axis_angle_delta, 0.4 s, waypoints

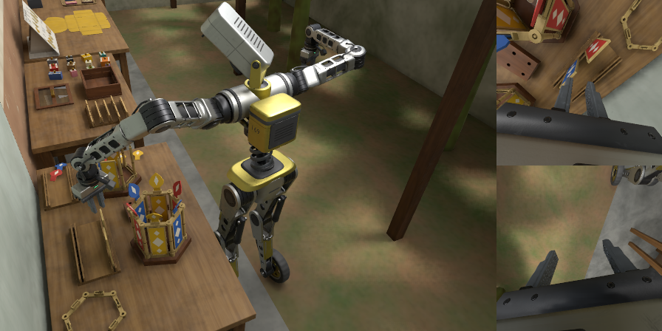R 282 -542 363, 0 0 -100, -24 97 0, 77. L 77 654 255, 0 -2 -100, -29 96 -2, 23. Base. Camera -952 873 1233, 59 -51 -63, -62 -78 5

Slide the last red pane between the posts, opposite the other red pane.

right position: 0.0 0.0 0.0
left position: -3.5 1.3 0.0; rotation: 0.00 -0.01 -1.00 19.2; gripper: 2.7
base: 0.0 0.0 0.0
